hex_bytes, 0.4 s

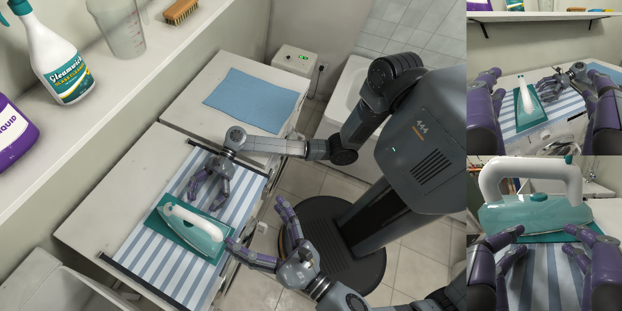R -101 872 364, -45 34 -83, -88 0 47, 69, tips 22 -44 176, 22 45 176, -22 45 176, -22 -44 176. L 66 650 209, -65 14 75, 76 8 65, 151, tips 22 88 176, 22 -88 176, -22 -88 176, -22 88 176. Camera 909, 1 84 54, 100 -1 0

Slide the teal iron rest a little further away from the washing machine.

82480190780080080089C8008008008008008008008008008008008007FF803807800800800000800800800800800800800800800800800800
